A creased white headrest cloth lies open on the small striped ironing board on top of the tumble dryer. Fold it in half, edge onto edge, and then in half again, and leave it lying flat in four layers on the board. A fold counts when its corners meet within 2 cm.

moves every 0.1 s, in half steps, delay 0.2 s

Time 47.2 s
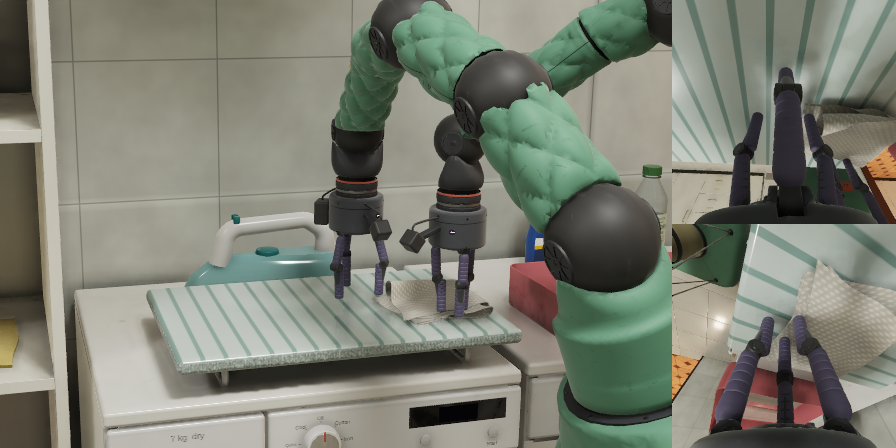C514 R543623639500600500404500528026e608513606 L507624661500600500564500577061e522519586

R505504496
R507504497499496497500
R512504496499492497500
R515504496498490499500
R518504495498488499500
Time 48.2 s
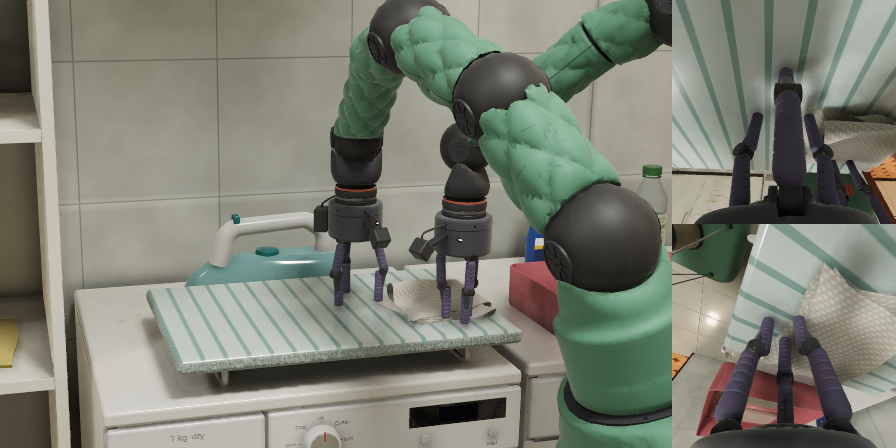C514 R545624639499600500402499521026e610512607 L507625662500600500564500577061e522520587

hold
R508504491
R509504487
R509504487
R508504488
hold
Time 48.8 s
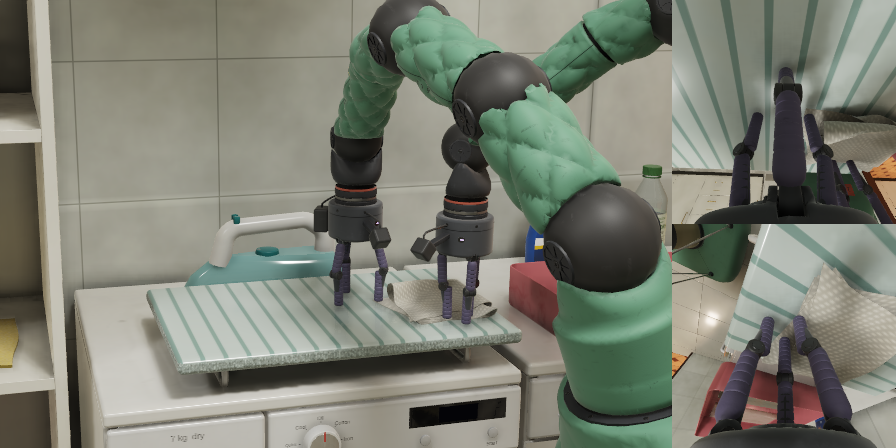C514 R546624638499600500402499520026e610512606 L507625662500600500564500577061e522520587

L502498497499502502500
L504488493499510502500
L505476489500520500500
L511470481502526501500
L518472476502528501500
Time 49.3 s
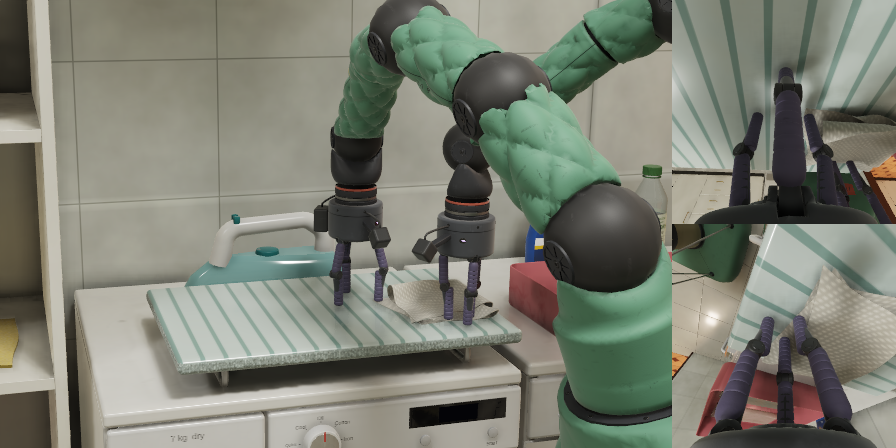C514 R546624638499600500402499520026e610512606 L507624661500600500568500574061e522519586

L530480474500526500500
R506502494 L539486478500526500500
L547494491500524500500
L553502504499524502500
L541504521
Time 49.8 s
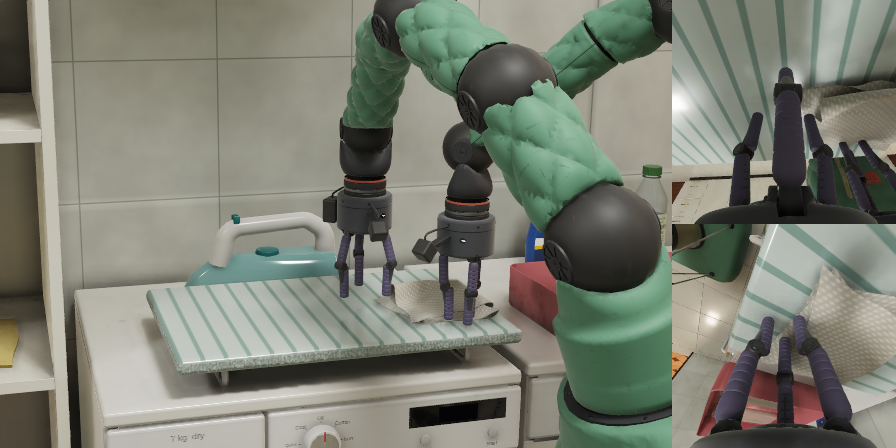C514 R546624638499600500402499520026e610511606 L512620657500600501580500560061e524513582

L523506535
L504506541500502500500
L494508542
L494510534
L495510525
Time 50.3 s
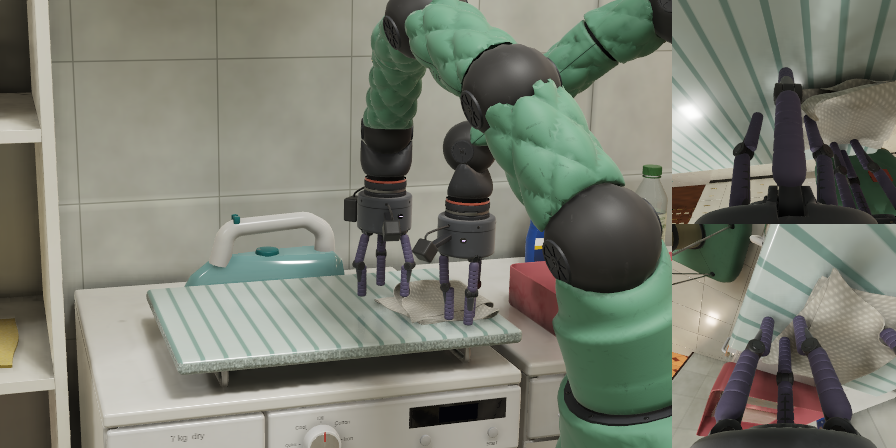C514 R546624637499600500402499520026e610511606 L517622663499600500585501553061e527517588

L497510515
L499506509
L499504504
hold
hold
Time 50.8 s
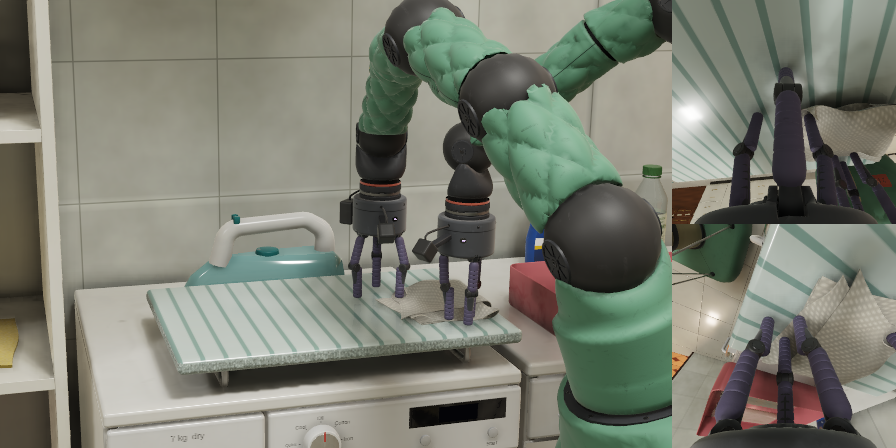C514 R546624637499600500402499520026e610511606 L516624667500600500585500553061e527521591

hold
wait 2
L502494497
L497488493
L485484483
L472482474
